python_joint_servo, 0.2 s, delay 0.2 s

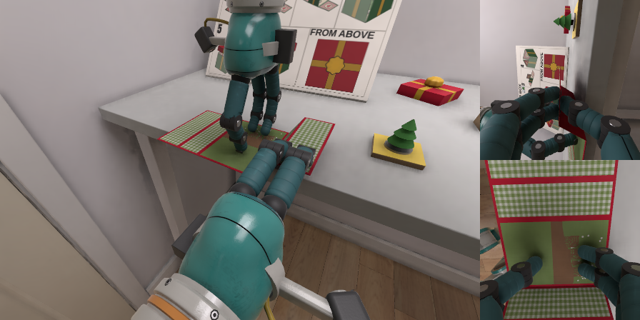R joints 118 30 -101 93 99 -65 106, 450 32 17, 0 0 -100, 93 -37 0, 40, tips 0 -29 145, 12 28 146, -12 28 146. L joints 1 15 -50 123 -78 -30 69, 360 -20 33, 93 -38 0, 0 0 -100, 0, tips 0 6 144, 12 -7 146, -12 -6 146. Torso joints 426. Base. Head 8 38. Camera 187 12 171, 78 11 -62, 14 -99 0
right.servo_j([2.053, 0.527, -1.761, 1.620, 1.720, -1.127, 1.850])
right.gripper.move(0.040)
right.move_thumb(0.000, -0.029, 0.145)
right.move_index(0.012, 0.028, 0.146)
right.move_middle(-0.012, 0.028, 0.146)
left.servo_j([0.026, 0.254, -0.875, 2.154, -1.364, -0.525, 1.208])
left.gripper.move(0.000)
left.move_thumb(0.000, 0.006, 0.144)
left.move_index(0.012, -0.007, 0.146)
left.move_middle(-0.012, -0.006, 0.146)
torso.move(0.426)
base.move(0.000, 0.000, 0.000)
head.move(0.138, 0.663)

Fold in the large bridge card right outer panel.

right.servo_j([2.048, 0.526, -1.763, 1.615, 1.720, -1.126, 1.846])
right.gripper.move(0.042)
right.move_thumb(0.000, -0.029, 0.146)
right.move_index(0.012, 0.029, 0.147)
right.move_middle(-0.012, 0.030, 0.147)
left.servo_j([0.030, 0.271, -0.860, 2.174, -1.326, -0.524, 1.187])
left.move_thumb(0.000, -0.005, 0.138)
left.move_index(0.012, 0.004, 0.141)
left.move_middle(-0.012, 0.004, 0.141)
head.move(0.135, 0.662)
